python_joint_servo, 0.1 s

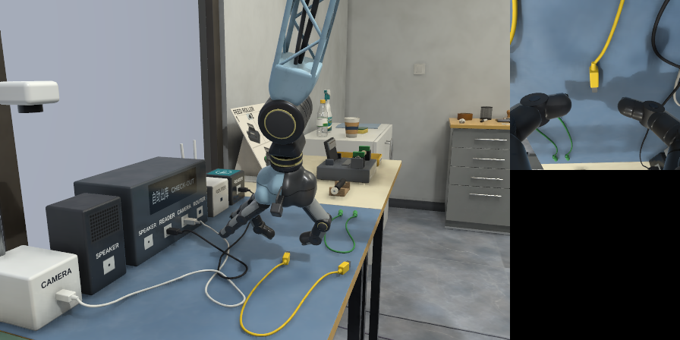R joints -13 55 -27 114 9 13 0, 632 -181 54, 0 -33 -94, 98 -19 7, 51, tips 0 -39 161, 30 125 157, 0 36 163, -30 123 159. Torso joints 604. Camera 603 678 382, 11 -97 -21, -99 -11 -1
arm.servo_j([-0.233, 0.956, -0.469, 1.988, 0.163, 0.234, 0.003])
arm.gripper.move(0.051)
arm.move_thumb(0.000, -0.039, 0.161)
arm.move_index(0.030, 0.125, 0.157)
arm.move_middle(0.000, 0.036, 0.163)
arm.move_ring(-0.030, 0.123, 0.159)
torso.move(0.604)

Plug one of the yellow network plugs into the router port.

arm.servo_j([-0.209, 0.939, -0.445, 2.008, 0.159, 0.241, -0.014])
arm.gripper.move(0.054)
arm.move_thumb(0.000, -0.040, 0.163)
arm.move_index(0.030, 0.125, 0.156)
arm.move_middle(0.000, 0.038, 0.165)
arm.move_ring(-0.030, 0.126, 0.156)
